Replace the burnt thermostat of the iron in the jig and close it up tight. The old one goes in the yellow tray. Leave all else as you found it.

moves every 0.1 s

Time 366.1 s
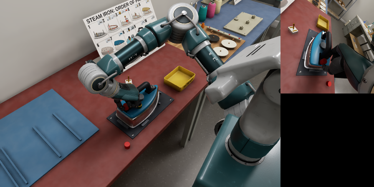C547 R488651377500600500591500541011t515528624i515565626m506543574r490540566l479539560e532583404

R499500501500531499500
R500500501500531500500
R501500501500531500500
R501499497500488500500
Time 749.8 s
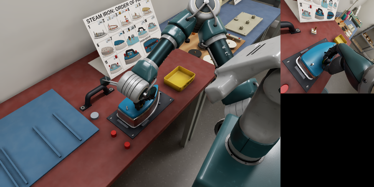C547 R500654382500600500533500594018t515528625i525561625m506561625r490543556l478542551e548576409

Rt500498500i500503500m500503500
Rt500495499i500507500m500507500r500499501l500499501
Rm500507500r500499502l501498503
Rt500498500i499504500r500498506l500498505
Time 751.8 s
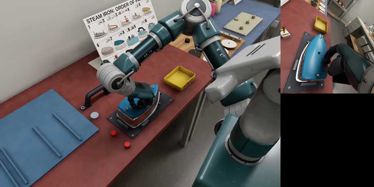C547 R500654382500600501590499544029t515525624i524569625m506569625r490540566l479539560e542578407

R500500499500519500500e500500501
R501499498500518500500
R501499498500518500500
R500500498500518500500
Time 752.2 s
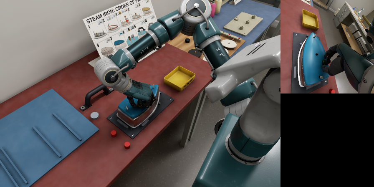C547 R500654382500600501598499517029t515525624i524569625m506569625r490540566l479539560e542578408

R500500499500518500500
R501500499500518500500
R501500498500518500500
R500499498500518500500
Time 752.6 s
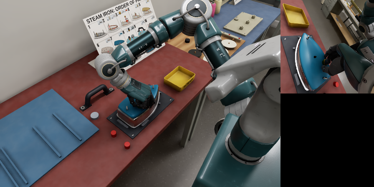C547 R500654382501600501599499490029t515525624i524569625m506569625r490540566l479539560e543579409

R500499499500519500500
R500500499500519500500e507500503
R500500499500518500500
R500499498500518500500
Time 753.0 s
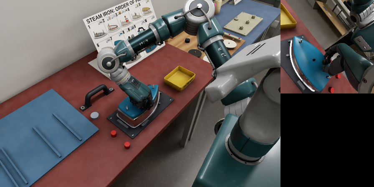C547 R500654382501600500593499463029t515525624i524569625m506569625r490540566l479539560e546579410

R500500499500518501500
R500500499500518501500
R501499498500518500500
R500499498500518500500
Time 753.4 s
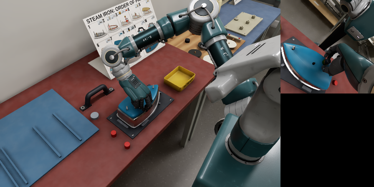C547 R500654382501600500579499439029t515525624i524569625m506569625r490540566l479539560e550580413

R500499499500518500500e513511510
R500500499500517500500
R500500499500511500500
hold
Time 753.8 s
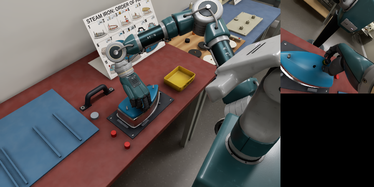C547 R500654382501600500565499424029t515525624i524569625m506569625r490540566l479539560e555583416

hold
hold
Rt500502500i500498500m500497500
Rt500504500i500496500m500495500
Rt500504500i500496500m500495500
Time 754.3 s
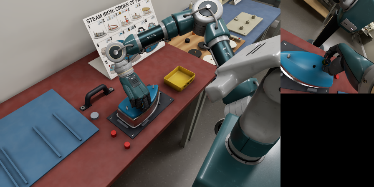C547 R500654382501600500565499424025t516526624i524567625m506566625r490540566l479539560e555583416

Rt499504500i500496500m500495500
Rt499504500i500496500m500495500
Rt500499500i500496500m500495500
Ri500496500m500499500
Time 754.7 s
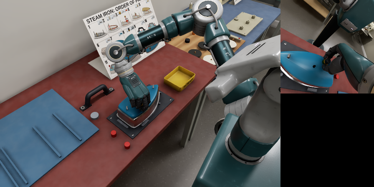C547 R500654382501600500565499424018t515529625i524562625m506561626r490540566l479539560e555583416

Ri500496500
Ri500495500m500500499
Rt500504500i500499500m500497499
Rt500508498i499498498m500495498r500500498l500500498
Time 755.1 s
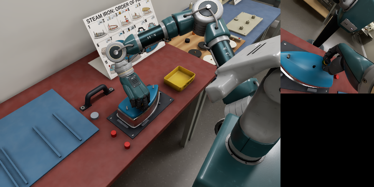C547 R500654382501600500565499424017t515528625i524559626m507561626r490540566l479539559e555583416

Rr500500497l501500497
R500500499500499500500t500507498i499497498m499495498r500500497
R501499499500493500500i499496499r500500497l501501497
R501499498500485500500r500500497
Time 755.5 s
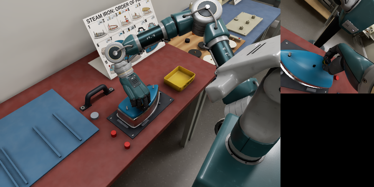C547 R500654382501600500571499429016t515529624i523560625m506560625r490540562l479540556e554583415

R500499498500482500500m500495498r500500497l500500498
R500499499500481500500r500500497l500500498
R500499499500481500500t499508498l500500498
R500499499501482500500t499507498i500497499r500501497l500501498
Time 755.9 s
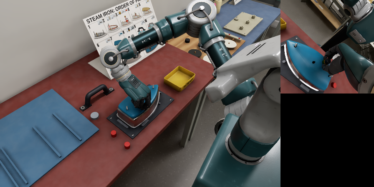C547 R500654382501600500588499452016t516529624i523559625m506560625r490540559l479540553e549583414

R500499499501482500500
R500499499500481500500t499507498l500501499
R500499499500481500500r499501499l500501499e492497495
R501499499500482500500
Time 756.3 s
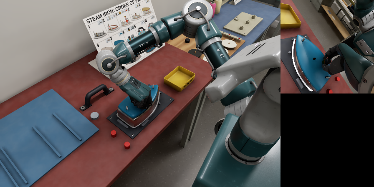C547 R500654382501600500598499478015t516529624i524559625m506560625r490542557l478542551e546583412

R501499499500482500500
R500499499500482500500
R500499499501482500500
R500499499501481500500
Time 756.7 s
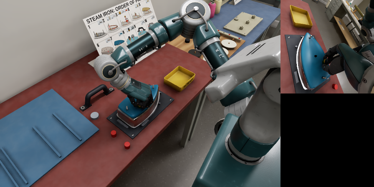C547 R500654382501600500600499506015t516529624i524559625m506560625r490542557l478542551e543582411

R501499499500481500500
R501499499500482500500
R500499499500482500500e498495496
R500499498500482500500e498489493
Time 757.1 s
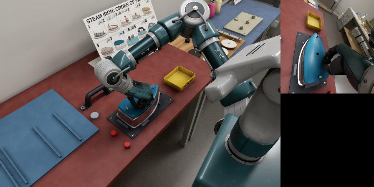C547 R500654382501600500594499533016t516529624i524559625m506560625r490542557l478542551e542581409

R500499498501482501500e499486492
R500499498501481500500
R501499499500481500500t498507498r500501500
R500499499500482500500
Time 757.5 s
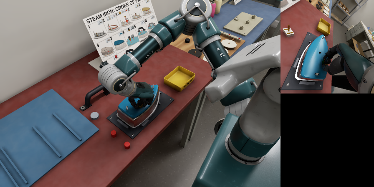C547 R500654382500600500581500558016t515529624i524559625m506560625r490542557l478542551e542577407

R500499499500482500500e503496499
R501499498500482500500
R501499498500482500500
R500499499500482500500
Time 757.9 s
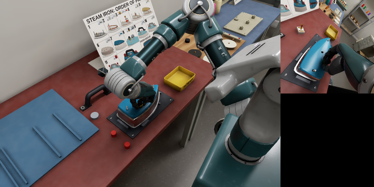C547 R500654382500600500563500578016t515529624i524559625m506560625r490543557l478542551e543576407

R500499499500481500500t499509498m500494498
R501499498500481500500t499508498i499498500m500495498r500501499
R500499498500482500500
R500499499500483501500
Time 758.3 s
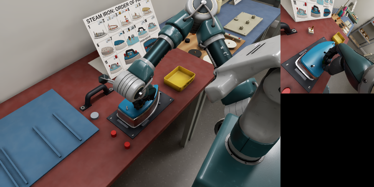C547 R500654382500600500539500592015t515529624i523559625m506560625r490543556l478542551e546576409

R500499498500489501500t499509498i500497499m500494498
Rt498507498i500498499m500495498
hold
hold
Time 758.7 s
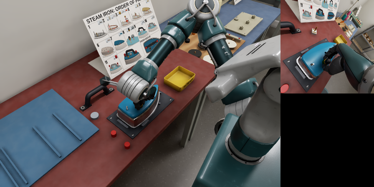C547 R500653382500600500533500594016t515529624i524560625m507560626r490543556l478542551e547576409

Rt499503500i500499500m500497499
Rt501500500i500500501m500499500
Rt500499500i500501500m500501500
R501500499t500498500i500502500m500502500
Rt500498500m500502500
Rt500497500i500503500m500503500
Rt500496500i500507500m500507500r500498503l500498502
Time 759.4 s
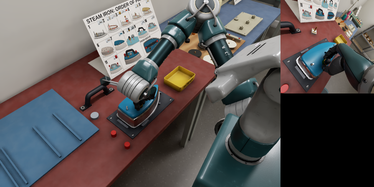C547 R500653382500600500533500595022t515526624i524562626m507563626r490543556l478542551e548576409

Rt500498500m500506499r500499503l501497503
Rr500498506l500498505
Rt500501500r500500504
Rr500500502l500500503
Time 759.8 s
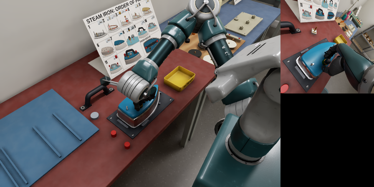C547 R500654382500600500533500594030t515524624i524568626m507569625r490541562l478539556e548576409

Rr500500502
R500499499501504500500r500500502l501500502
R500499499501512500500r500500502
R500500498500517500500r500500502l500500502e492498496
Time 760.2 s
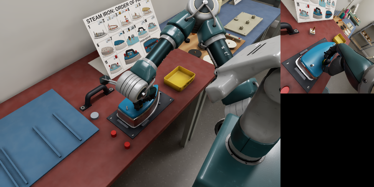C547 R500653383500600501540499591029t515525624i524568626m507569625r490541564l479539558e546576409

R500500498500518500500
R500499498500518500500r500499501l500500501
R501500498500519500500r500499501
R501500499500519500500
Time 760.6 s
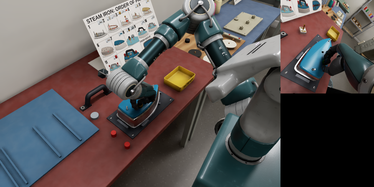C547 R500653382500600501564500577029t515525624i524568626m507569625r490541566l479539560e543576408

R500500499500518500500
R500499498500518500500
R501499498500518500500
R501500499500518499500e499501499
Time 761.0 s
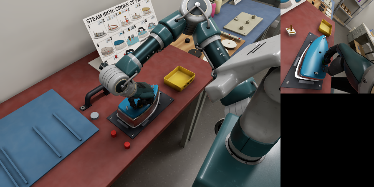C547 R500653382500600501583500556029t515525624i524568626m507569625r490540566l479539560e542577408

R500500499500519500500
R499499498500519500500
R501500498500518500500
R501500499500518500500
